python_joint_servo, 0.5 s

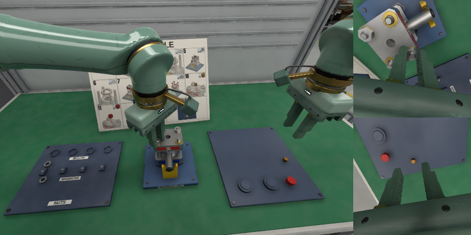R joints 125 59 -105 110 -113 111 -81, 469 -295 142, 0 0 -100, 100 8 0, 30. L joints 122 21 -104 104 -101 94 -77, 455 49 116, 0 0 -100, -79 61 0, 16. Torso joints 258. Base. Camera 184 -1 431, 75 0 -67, 0 -100 0
right.servo_j([2.190, 1.033, -1.837, 1.923, -1.967, 1.944, -1.421])
right.gripper.move(0.030)
left.servo_j([2.133, 0.358, -1.823, 1.816, -1.756, 1.645, -1.341])
left.gripper.move(0.016)
torso.move(0.258)
base.move(0.000, 0.000, 0.000)

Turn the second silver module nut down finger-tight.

left.servo_j([2.159, 0.348, -1.855, 1.809, -1.715, 1.616, -2.141])
left.gripper.move(0.011)
